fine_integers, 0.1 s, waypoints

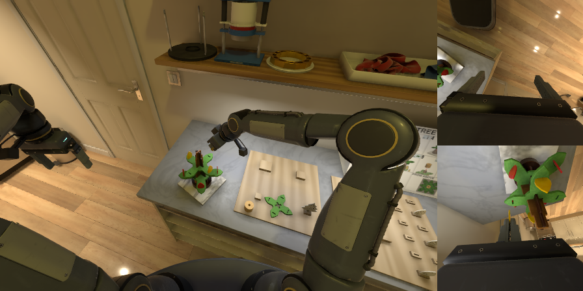R 556 12 1084, 38 43 -82, -75 67 0, 2. L 400 464 1163, 0 0 -100, 0 100 0, 110. Base. Camera 54 0 1586, 70 -2 -71, -3 -100 0
55596,1212,108386,-10487,23435,3326,190,39998,46438,116290,-1,-31400,-7,11000,0,0,0

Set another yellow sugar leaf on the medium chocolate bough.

55923,2284,107283,-9979,23570,3189,328,40013,46438,116284,-1,-31406,-11,11000,1,11,2
